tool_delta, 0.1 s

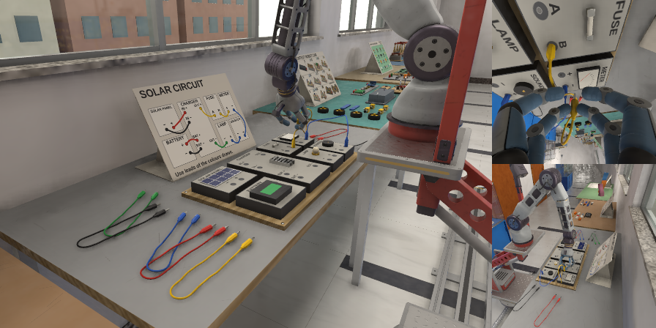R 172 340 1224, 27 85 46, -78 -9 62, 22, tips 18 -20 130, 18 18 128, -18 11 145, -18 -12 145. Base. Camera 451, 0 37 93, 100 1 0

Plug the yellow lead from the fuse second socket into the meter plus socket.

R509485506508507488501t500499500i500499500m501492497r498508497
